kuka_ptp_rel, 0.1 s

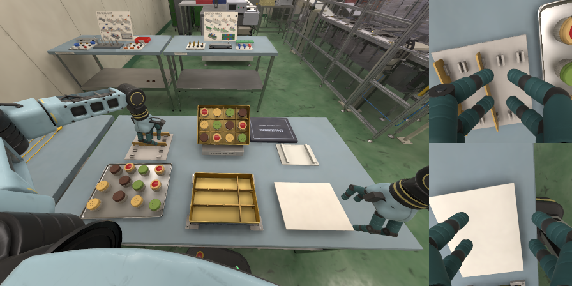R joints 86 94 -92 129 87 -85 -150, 346 -362 973, 0 0 -100, -100 -8 0, 70, tips 19 -43 131, 19 43 131, -19 43 131, -19 -43 131. L joints 103 70 -116 94 94 -76 25, 470 399 941, -1 -1 -100, -100 -5 1, 14, tips 19 15 131, 19 -15 131, -19 -15 131, -19 15 131. Torso joints 732. Base. Head 15 50. Camera 127 20 1428, 62 16 -77, 26 -97 0

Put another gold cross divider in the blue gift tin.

R: GRIP(69.3)
L: PTP_REL {A1 -0.59, A2 -0.45, A3 0.12, A4 -2.93, A5 0.73, A6 0.16, A7 -0.36}
L: GRIP(14.1)
